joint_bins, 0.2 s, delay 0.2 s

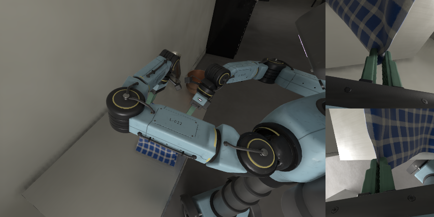R joints 86 -13 -80 88 -91 65 -126, 273 275 266, -16 57 -81, 67 -54 -51, 3. L joints 111 59 -108 107 85 -113 89, 404 404 269, -13 48 -87, -68 60 43, 10. Torso joints 400. Camera -74 482 743, 65 -20 -73, -30 -96 -1

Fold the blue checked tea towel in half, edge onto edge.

131 126 134 126 132 129 130 0 141 126 120 127 133 123 124 12 127
